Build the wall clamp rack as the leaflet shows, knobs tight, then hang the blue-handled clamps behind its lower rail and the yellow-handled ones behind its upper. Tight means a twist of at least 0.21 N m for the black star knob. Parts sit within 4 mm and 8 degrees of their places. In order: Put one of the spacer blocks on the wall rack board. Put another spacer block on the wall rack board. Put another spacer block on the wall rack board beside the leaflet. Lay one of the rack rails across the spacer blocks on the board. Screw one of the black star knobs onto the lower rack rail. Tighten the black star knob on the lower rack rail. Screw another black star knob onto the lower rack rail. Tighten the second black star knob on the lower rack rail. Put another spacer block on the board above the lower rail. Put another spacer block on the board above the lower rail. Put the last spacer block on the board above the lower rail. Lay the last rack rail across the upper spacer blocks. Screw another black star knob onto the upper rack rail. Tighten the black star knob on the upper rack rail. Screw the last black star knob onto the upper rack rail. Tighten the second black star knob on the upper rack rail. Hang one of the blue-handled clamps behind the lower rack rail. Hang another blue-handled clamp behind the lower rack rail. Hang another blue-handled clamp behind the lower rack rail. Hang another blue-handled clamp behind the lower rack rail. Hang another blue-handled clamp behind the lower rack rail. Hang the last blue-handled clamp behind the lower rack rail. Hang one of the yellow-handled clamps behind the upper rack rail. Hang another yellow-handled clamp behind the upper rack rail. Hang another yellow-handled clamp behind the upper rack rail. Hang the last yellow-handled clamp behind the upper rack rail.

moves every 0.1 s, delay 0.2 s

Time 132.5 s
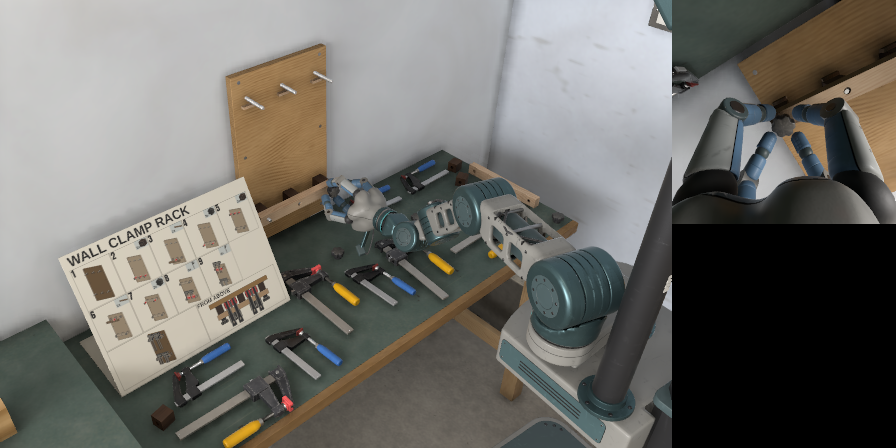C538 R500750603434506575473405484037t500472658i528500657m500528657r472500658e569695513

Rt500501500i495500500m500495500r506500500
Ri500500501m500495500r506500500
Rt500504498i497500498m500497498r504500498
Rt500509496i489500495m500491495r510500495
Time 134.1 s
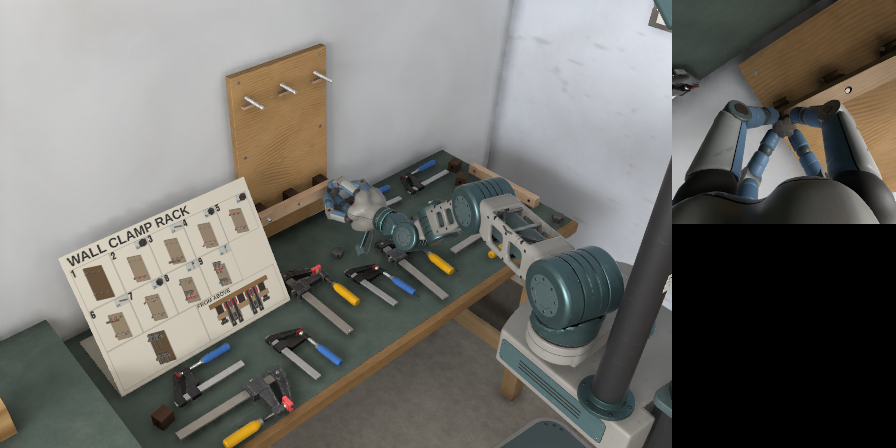C538 R500750603434506575481402491025t500478657i523500657m500522657r479500657e568694514

R499500500481501521500
R499499500481501522500
R499499500480502522500
R499499500480502522500
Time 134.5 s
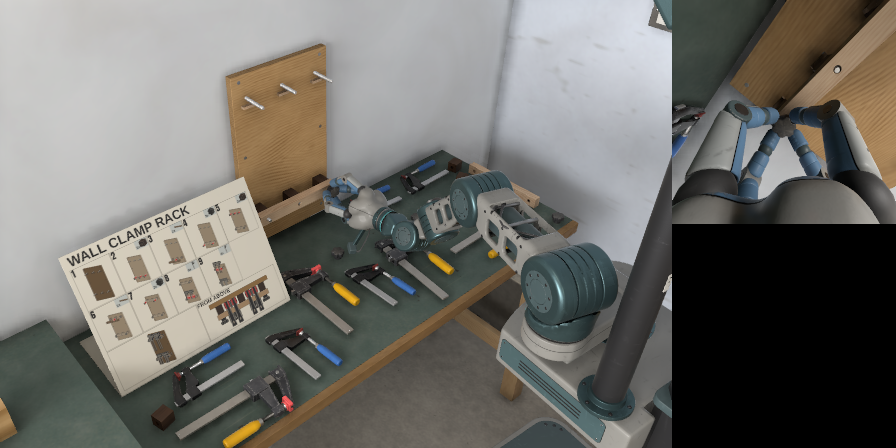C538 R500750603434506575508401515025t500478657i523500657m500522657r479500657e568692517

R499499501481502522500
R499499500481502522500
R499499500481502521500
R499499501481501521500
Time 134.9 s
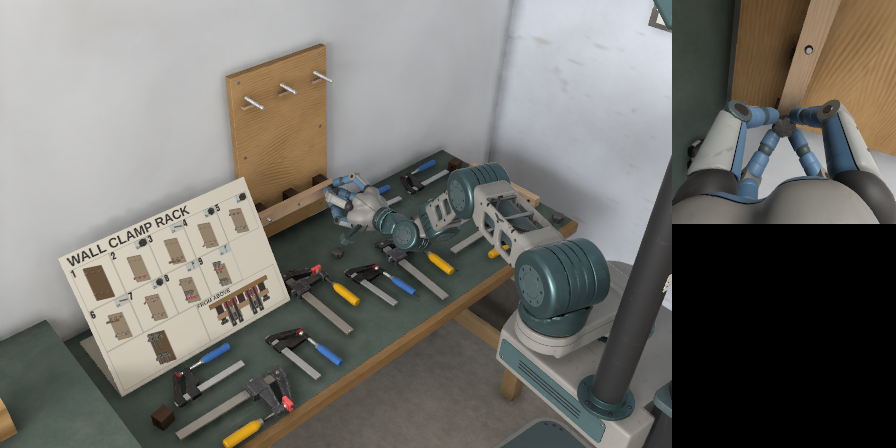C538 R500750603434506575539418541025t500478657i523500656m500521656r479500657e566690521

R499499500481501522500i484499493m501484492
R499499500480502522500
R499499500480502522500
R499499500481502521500
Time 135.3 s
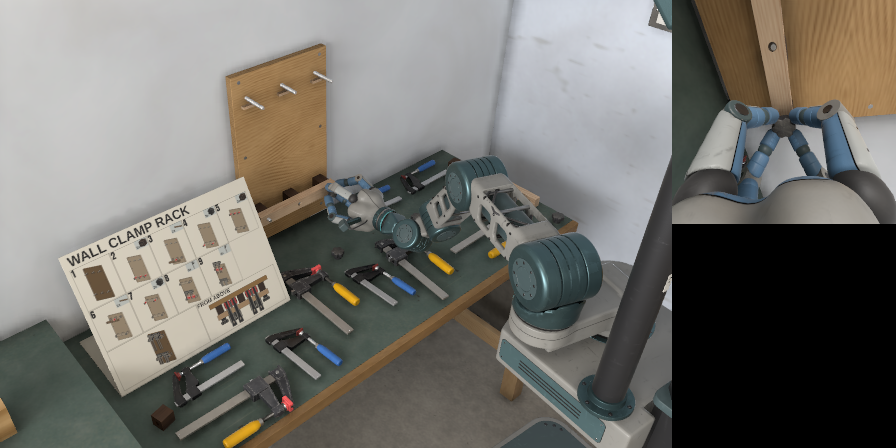C538 R500750603434506575562449559025t500478657i522500656m500522656r479500657e566688525

R499499501481502521500
R500499501481502522500
R500499500481502522500
R499498501481502522500
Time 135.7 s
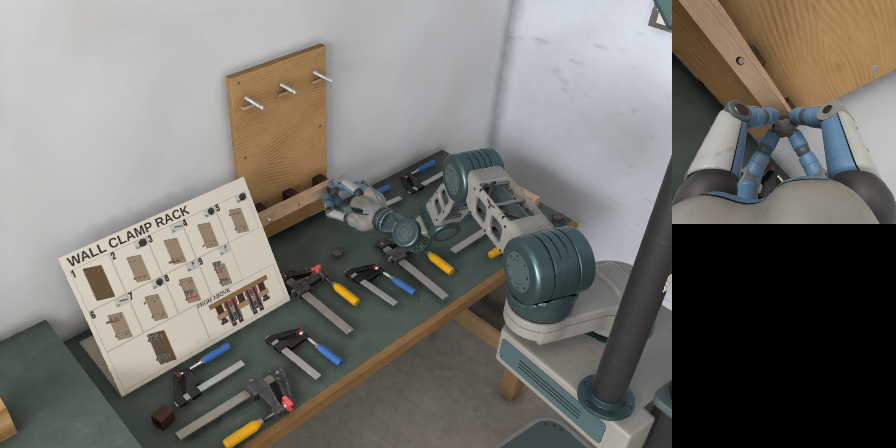C538 R500750603434507575575495566025t500478657i522500656m500522657r479500657e565687529

R499498501480502521500
R500498501480502521500
R500499501481502522500
R500499501481502522500
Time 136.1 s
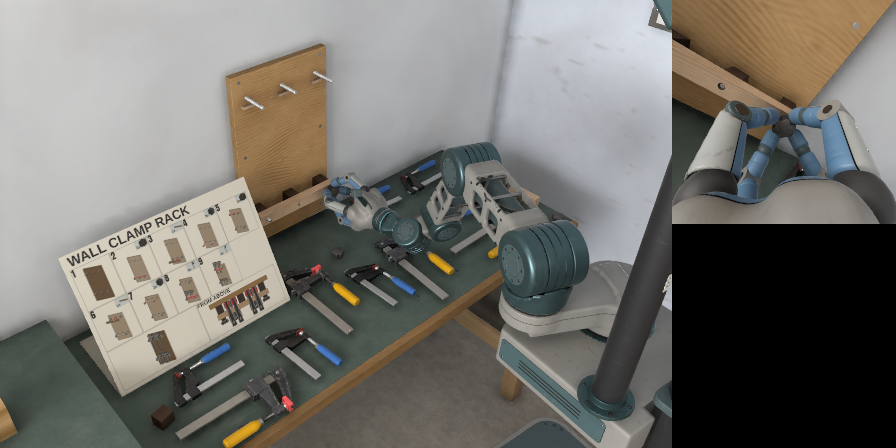C538 R499750603434507575573533560025t500478657i522500656m500522657r478500657e564686534

R500499501481502522500
R500499501480502522500t500510496m501482491r519500491
R500499501480502522500
R501499501481501521500
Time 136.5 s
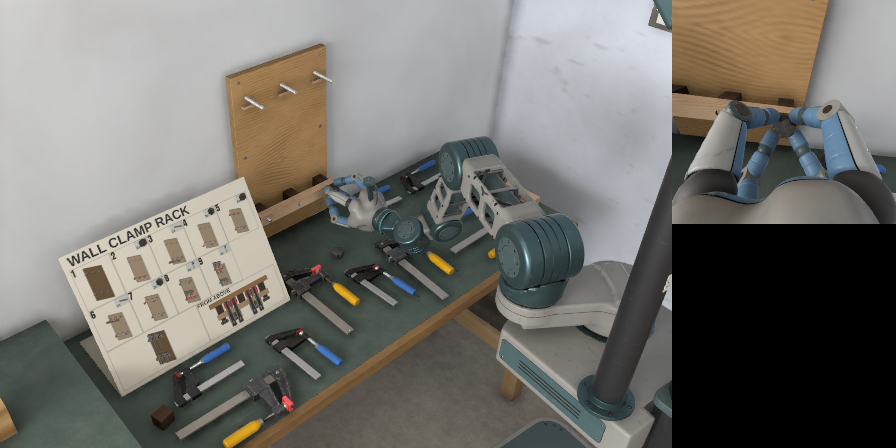C538 R499750603434506575557569544025t500479657i523500656m500522657r478500657e564687538

R501499501485501516500
R500500501490501511500
R500500500500500500500
hold
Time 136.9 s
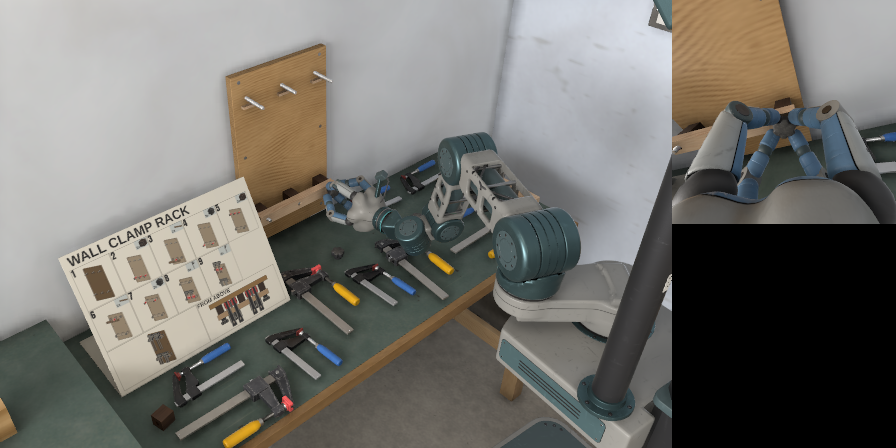C538 R499750603434507575536590524024t500479656i521500656m500522657r479500657e564687542

hold
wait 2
R500500500499500501500
R500500500497500503500
R501500500496500504500
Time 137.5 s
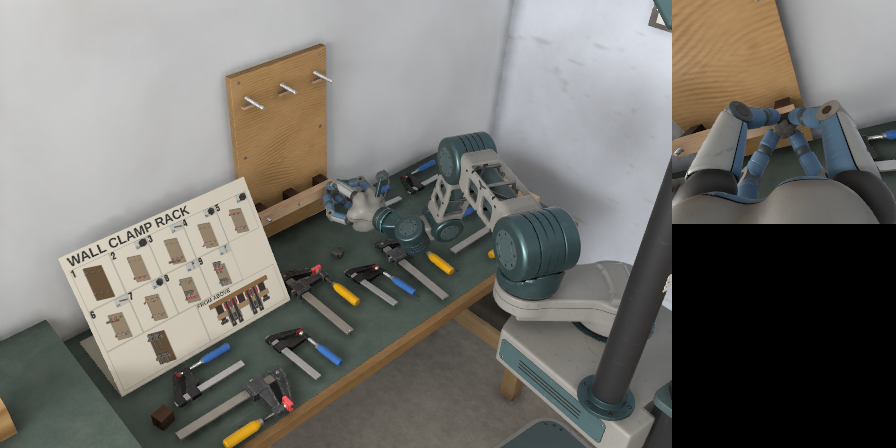C538 R500750603434507575537589525024t500479656i521500656m500522657r478500657e564687542

R501500500496501504500
R500500500497501503500i486501494m500481491r519501490
hold
hold
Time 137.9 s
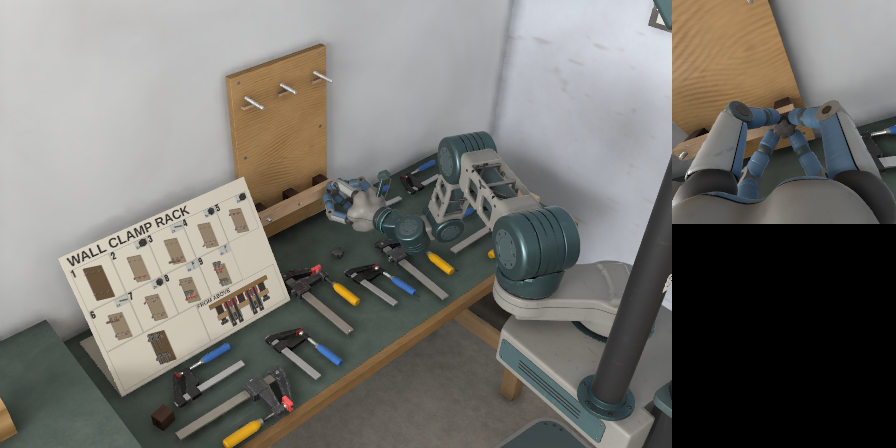C538 R500750603434507575533592521024t500479656i521500656m500522657r479500657e564687542

R500500500498500502500
R500499500496500504500
R500499500495500505500
R500500500496500505500t500508496i486501493r519501490
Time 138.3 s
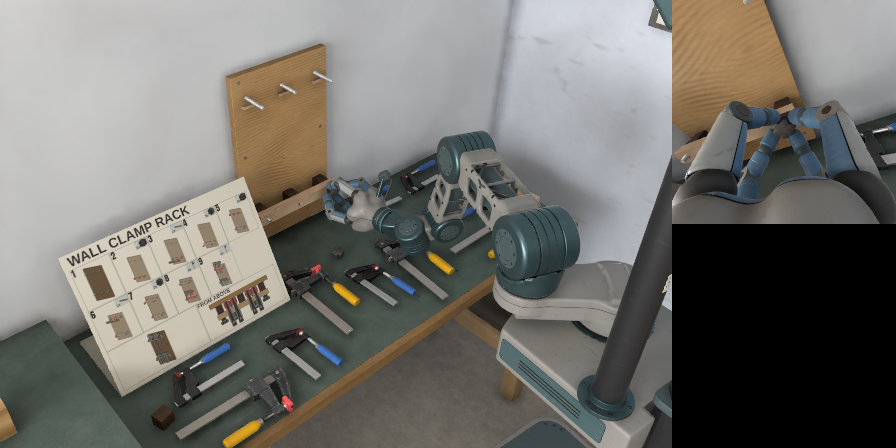C538 R500750603434507575530594518024t500479656i521500656m500522657r479500657e564687543

Ri486501493m499481490r519501490
Ri486501493r519501490
Ri486501494r519501490
Ri486502494m499482491r519501490
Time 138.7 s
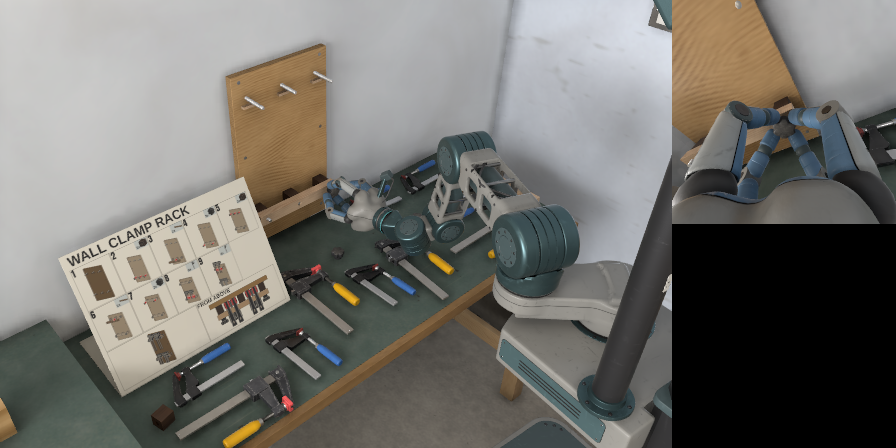C538 R500750603434506575526595515024t500479656i521500656m500522657r479500657e564687543

R500499500499500501500i486502494m499482491r519502490
R500499500497501502500i486502494m499482491r519502490
R501499500496501504500t500508497i486502493m499482490r519502490
R501499500496500505500i486502493m499482490r519502490
R501499500496500505500i486502493m499482490r519502490
Ri486502494m499482491r519502490
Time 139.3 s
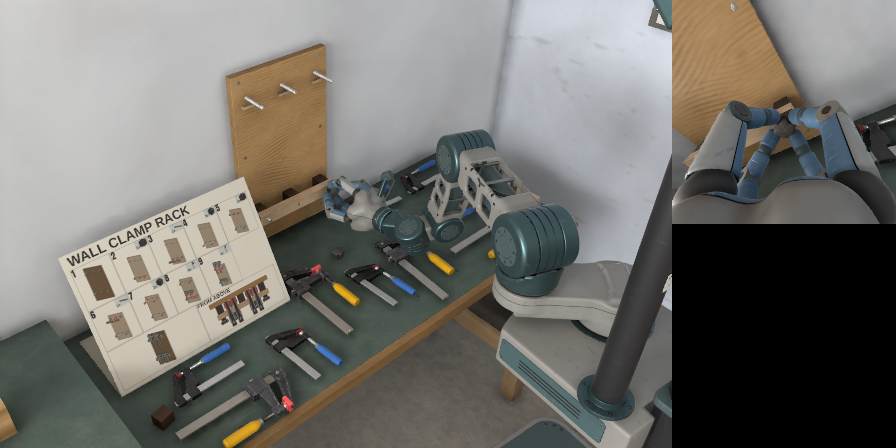C538 R500750603434507575522597511024t500479656i521500656m500522657r479500657e564687544

Ri486502494m499482491r519502490
Ri486502494m499482491r519502490
Ri486502494m499482491r519502490
Ri486502493m499482490r519502489
Ri486502493m499481490r519502489
Ri486502493m499481490r519502490
R501498500499500501500i486502493m499481490r519502490
Ri486502493m498481490r519502490
Ri486502493m498481490r519502490
Ri487502493m498481490r519502490
Ri487502493m498481490r519502490
R501499499499500502500i487502494m498481490r519502490
R501499499497500503500i487502494m498482490r519502490
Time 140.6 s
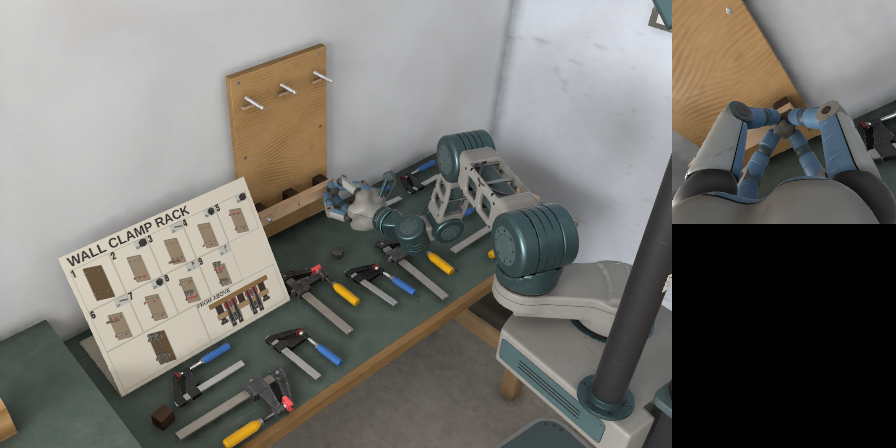C538 R500750603434507575520598509023t500479656i521500656m500522657r479500657e564687544

R501499499496501504500i487503494m498481490r519502490
R501499499495501505500i487503494m498481490r519502490
R501499499496500504500i487503494m498481490r519502490
Ri487503494m498481490r519503490
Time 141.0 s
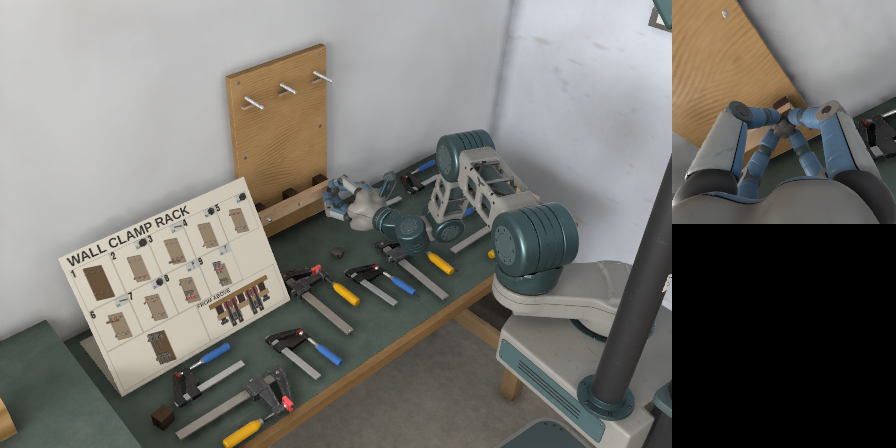C538 R500750603434507575516599505023t500479656i521500656m500522657r479500657e564687545

Ri487503494m498481490r520503490
R501499500499500501500i487503494m498480490r520503490
Ri487503494m498480489r519503490
Rt500507497i487503494m498481490r519503490
R501499499498501502500i487503494m498481490r519503490
R501499499496501504500i487503494m498480489r520503489
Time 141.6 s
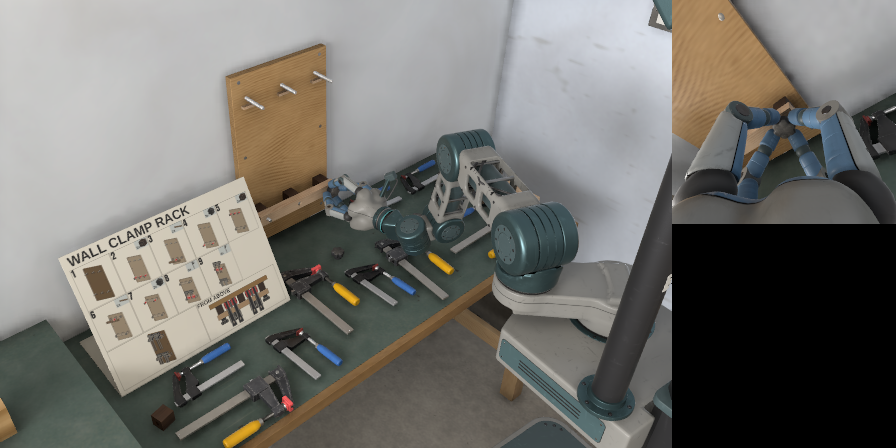C538 R500750603434507574514599504023t500479656i521500656m500522657r479500657e564687545

R501499500495500506500i487503494m498480489r520503489
R501499500495500506500i487503494m498480489r520503490
R501498499496501505500i487503494m498480489r519503490
Ri487503494m498480489r519503490
